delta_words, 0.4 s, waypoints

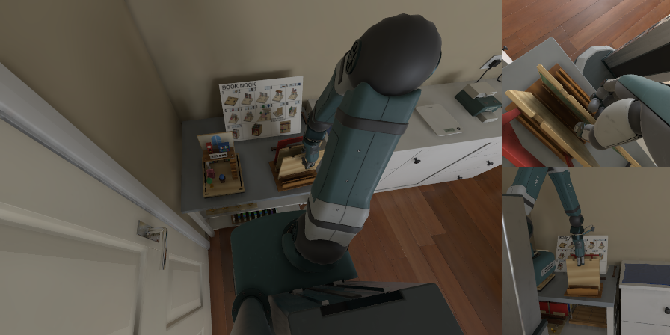R 220 693 468, -18 80 57, 24 60 -76, 9, tips 17 49 121, 23 72 99, 5 74 105. Base. Head -10 61. Camera 1652, 0 87 49, 100 0 0

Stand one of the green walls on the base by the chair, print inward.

R down 8 away 2 cw 1 close 1t500500500i500498500m500499500 B500500500 E501500
